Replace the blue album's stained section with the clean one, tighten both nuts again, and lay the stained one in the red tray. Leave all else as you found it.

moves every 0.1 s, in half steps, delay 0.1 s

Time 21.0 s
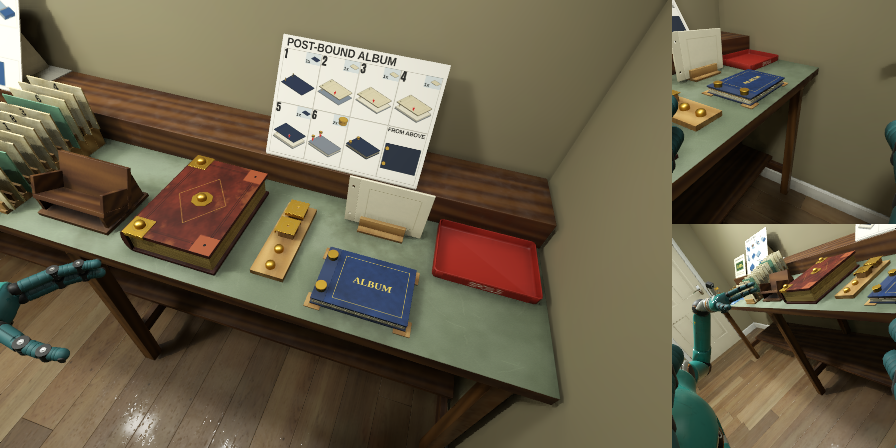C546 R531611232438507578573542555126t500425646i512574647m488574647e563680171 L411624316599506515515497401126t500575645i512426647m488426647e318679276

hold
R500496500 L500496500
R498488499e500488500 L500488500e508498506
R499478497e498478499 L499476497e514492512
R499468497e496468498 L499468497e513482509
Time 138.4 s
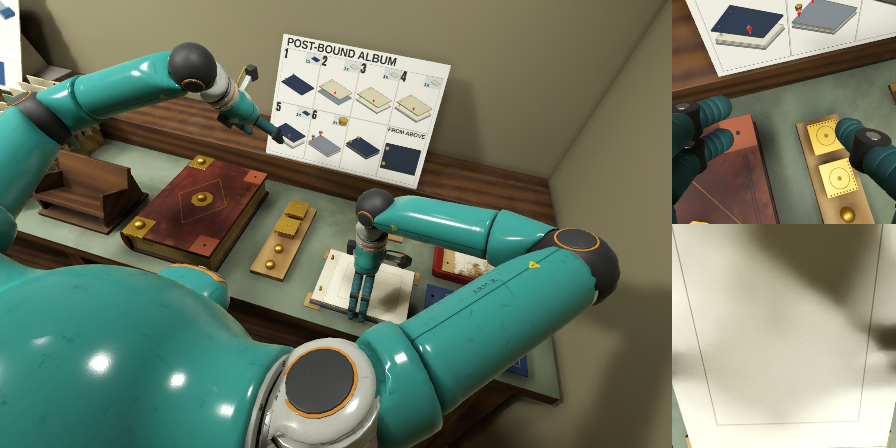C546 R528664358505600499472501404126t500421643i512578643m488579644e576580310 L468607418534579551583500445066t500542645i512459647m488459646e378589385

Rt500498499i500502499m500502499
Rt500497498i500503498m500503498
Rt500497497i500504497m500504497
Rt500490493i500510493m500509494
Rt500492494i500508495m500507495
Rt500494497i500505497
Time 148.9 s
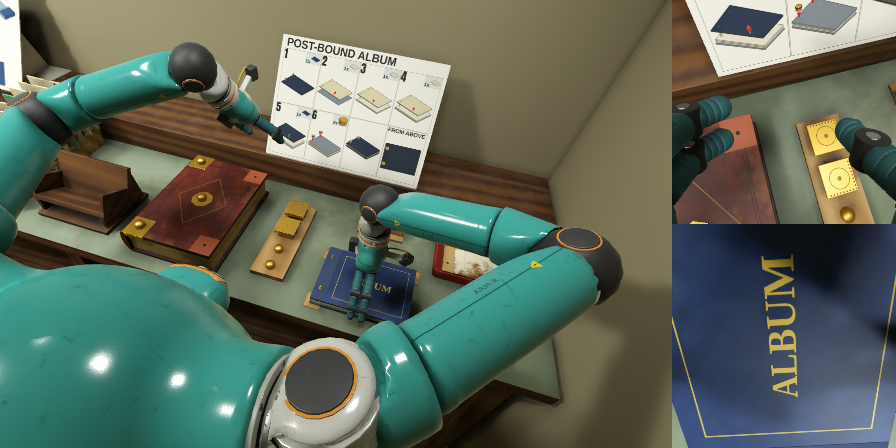C546 R528662358502600497471498404126t500412637i512587639m488587638e576579310 L468607418534579551583500445066t500542645i512459647m488459646e378589385

Rm500501499
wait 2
R500478500
R504458497500496500500t500504503i500494504m500496503
R523446487499478502500
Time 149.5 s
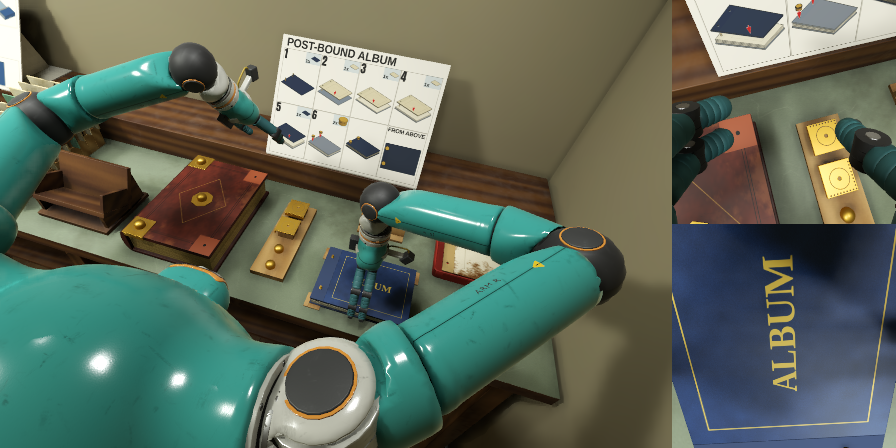C546 R528659358502600497471498404126t500410636i512589637m488589637e576578309 L468607418534579551583500445066t500542645i512459647m488459646e378589385

R546448472499460502500t500508506i500490506m500492506
R567466458499444502500t500512508i500486507m500488508
R581488448499432502500t500512507i500487506m500488507
R590498445499430502500t500512504i500489503m500486504
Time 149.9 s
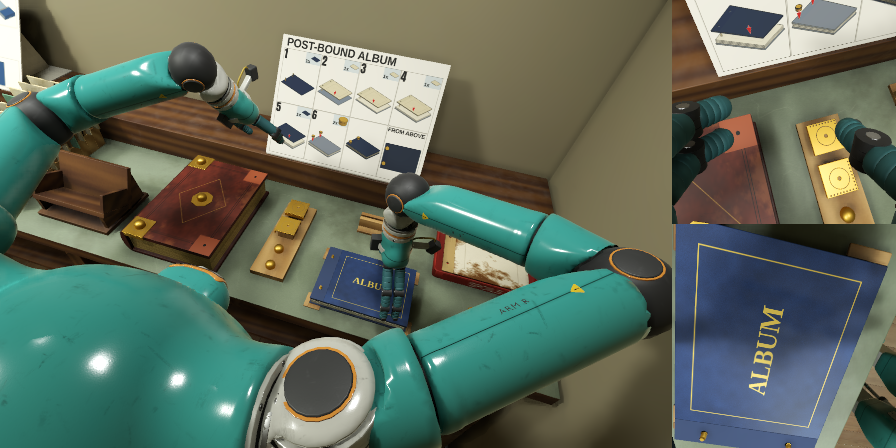C546 R539651351502600498504498400126t500419643i512577644m488580644e580573297 L468607418534579551583500445066t500542645i512459647m488459646e378589385

R590498445499432502500t500510502i500490502m500486502
R587500446499434502500i500487500m500488500
R587500446499434502500i500488500m500488500
R590500445500436500500t500503500i500489500m500489500
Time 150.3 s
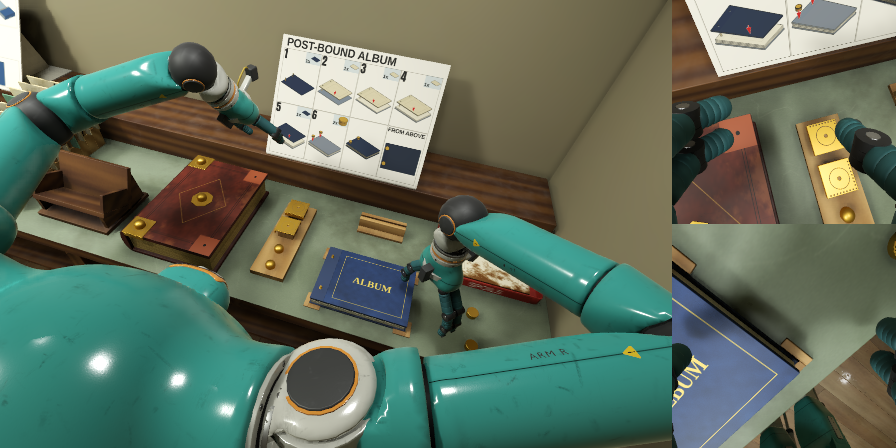C546 R558651340501600499552498415115t500431646i512563647m488563647e584571276 L468607418534579551583500445066t500542645i512459647m488459646e378589385

R589500447500438500500t500509500i500489500m500488500
R581504450500436500500t500510500i500488500m500488500
R571512456499432502500t500510500i500488500m500488500
R544524471499434502500t500509499i500488500m500488500
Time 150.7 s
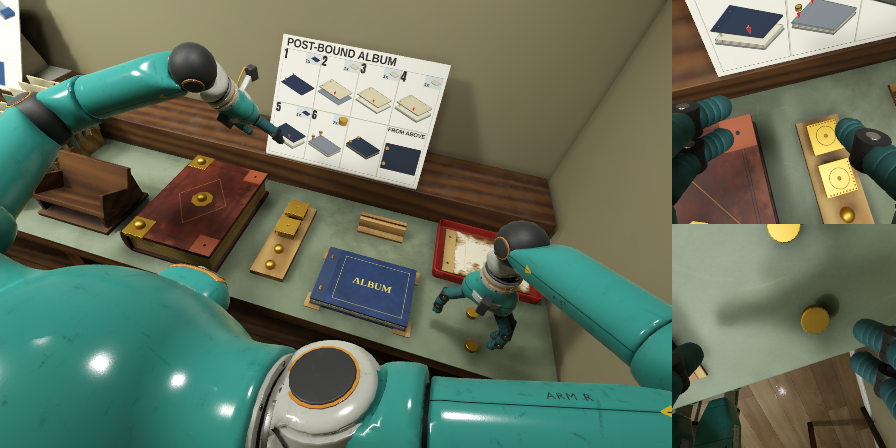C546 R577651329501600500586499448093t500440646i512549647m488550647e582568260 L468607418534579551583500445066t500542645i512459647m488459646e378589385

R519532490500440500500t500509499i500488500m500488500
R505524498501464498500t500509500i500488500m500488500
R500510500500486500500t500510500i500488500m500488500
R498500499500498500500t500510500i500495500m500495500
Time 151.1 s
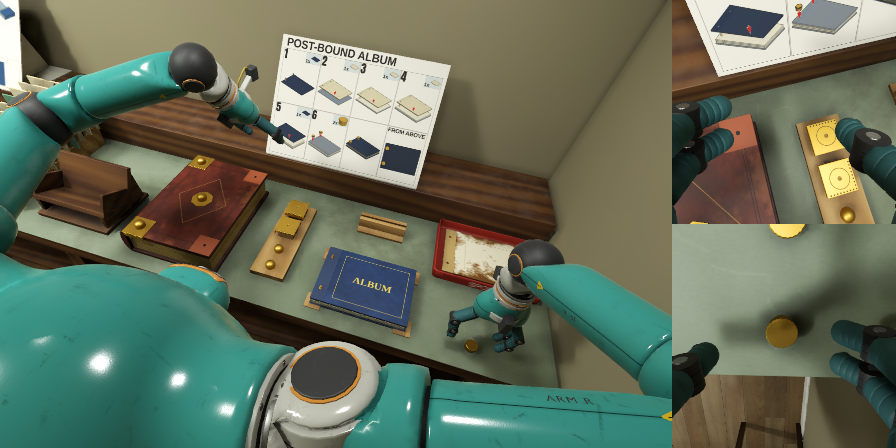C546 R581656326500600500598500480069t500450646i512536647m488536647e582568258 L468607418534579551583500445066t500542645i512459647m488459646e378589385

Rt500510500i500495500m500495500
Rt500510500m500497500
Rt500512500
Rt500503499i500496499m500496499
